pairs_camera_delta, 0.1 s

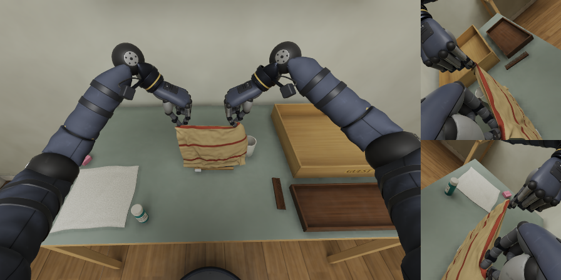R 81 -57 576, 0 66 75, -100 5 -4, 0, tips 8 47 121, 21 51 123, 7 45 63, -10 43 56, -22 42 51. L -94 -54 572, 0 66 75, -100 -1 1, 0, tips 15 -41 123, 17 -54 124, 7 -45 63, -10 -43 56, -22 -42 51. Base. Head 0 49. Camera 673, 0 -66 -75

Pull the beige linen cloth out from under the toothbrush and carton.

R: position x=+0 y=+0 z=+0 rotation rx=-0.1 ry=+0.0 rz=-0.1 thumb thumb_x=+9 thumb_y=+13 thumb_z=-5 index index_x=-2 index_y=-14 index_z=-7 middle middle_x=+0 middle_y=+0 middle_z=+1 ring ring_x=-1 ring_y=+0 ring_z=-1 little little_x=+1 little_y=-1 little_z=+1 | L: position x=+0 y=+0 z=-1 rotation rx=+0.0 ry=+0.0 rz=+0.0 thumb thumb_x=+2 thumb_y=-17 thumb_z=-7 index index_x=+3 index_y=+17 index_z=-8 middle middle_x=+0 middle_y=+0 middle_z=+0 ring ring_x=+0 ring_y=+0 ring_z=+0 little little_x=+1 little_y=+1 little_z=+0 | base forward=+0 left=+0 turn_left=+0.0
